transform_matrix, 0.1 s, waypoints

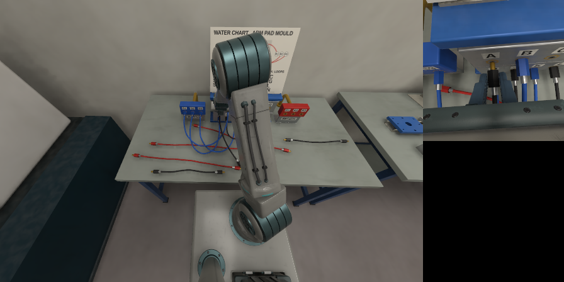R 629 99 949, 57 -1 -82, -2 -100 0, 19. Base. Head 0 55. Camera -4 150 1538, 57 0 -82, 0 -100 0
matrix: 0.819 -0.021 0.574 0.629 -0.018 -1.000 -0.010 0.099 0.574 -0.002 -0.819 0.949; gripper: 0.019
base: 0.000 0.000 0.000
head: -0.001 0.961

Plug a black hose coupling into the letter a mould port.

matrix: 0.819 -0.010 0.574 0.635 -0.010 -1.000 -0.003 0.099 0.574 -0.003 -0.819 0.950; gripper: 0.000
head: -0.002 0.947
